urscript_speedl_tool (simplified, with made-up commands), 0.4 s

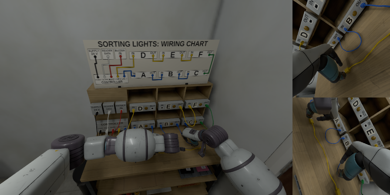R 294 614 494, 26 93 26, -61 -5 79, 14, tips 21 34 153, 23 82 155, 9 54 92. L 34 648 463, -38 93 -2, 16 5 -99, 13, tips 22 -34 153, 23 -82 155, 9 -54 93. Base. Head 0 29. Camera 695, 0 48 88, 100 0 0

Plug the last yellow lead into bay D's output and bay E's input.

right: speedl(in_tool([-0.053, -0.074, 0.042, 0.19, -0.04, 0.47]), a=5)
right: rq_move(226)
right: set_thumb([0.000, 0.000, 0.000])
right: set_index([0.000, 0.000, 0.000])
right: set_middle([0.000, 0.000, 0.000])
left: speedl(in_tool([0.000, 0.000, 0.000, 0.00, 0.00, 0.00]), a=5)
left: rq_move(226)
left: set_thumb([0.000, 0.000, 0.000])
left: set_index([0.000, 0.000, 0.000])
left: set_middle([0.000, 0.000, 0.000])
set_base([0.000, 0.000, 0.000])
set_head([0.00, 0.00])
